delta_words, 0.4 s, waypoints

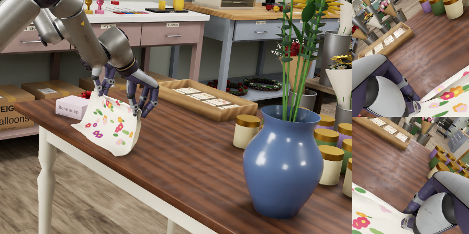R -62 508 1684, -3 100 7, 82 -1 57, 0, tips 16 43 137, 23 56 138, 6 54 137, -12 53 134. L -188 508 1866, 4 100 -6, -82 0 -58, 0, tips 17 -40 137, 23 -54 138, 6 -51 137, -12 -52 134. Camera 626, 3 29 96, 100 -10 0

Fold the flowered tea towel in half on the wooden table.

R right 44 down 41 away 29 tipaway 0t504530486i499481492m500494496r500500500 L right 43 down 41 away 29 tipaway 0 open 1t503470487i499518492m500506497r499499500
